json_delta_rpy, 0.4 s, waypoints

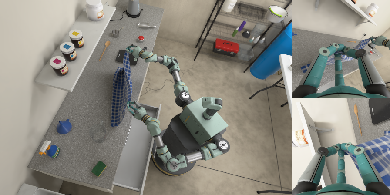R 191 -829 1216, 25 -91 -32, 50 41 -77, 0, tips 0 -6 147, 6 2 146, -8 5 148. L 449 -357 1219, 22 -97 -11, -51 -21 83, 3, tips 0 7 146, 9 6 145, 7 -8 145. Camera 765 154 2348, -34 -38 -86, -84 53 10

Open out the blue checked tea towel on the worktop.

{"right": {"position": {"x": 63.6, "y": -37.4, "z": 68.3}, "rotation": {"roll": -8.3, "pitch": -6.5, "yaw": 7.1}, "grip": 0.28, "thumb": {"thumb_x": 0.0, "thumb_y": 28.8, "thumb_z": -21.0}, "index": {"index_x": -32.5, "index_y": -17.0, "index_z": -30.5}, "middle": {"middle_x": 35.4, "middle_y": -21.1, "middle_z": -32.4}}, "left": {"position": {"x": 23.5, "y": -11.3, "z": 34.8}, "rotation": {"roll": -2.8, "pitch": 0.6, "yaw": -0.5}, "grip": 0.30, "thumb": {"thumb_x": 0.0, "thumb_y": -27.3, "thumb_z": -19.9}, "index": {"index_x": -36.5, "index_y": 10.5, "index_z": -30.3}, "middle": {"middle_x": 24.2, "middle_y": 26.7, "middle_z": -31.5}}}
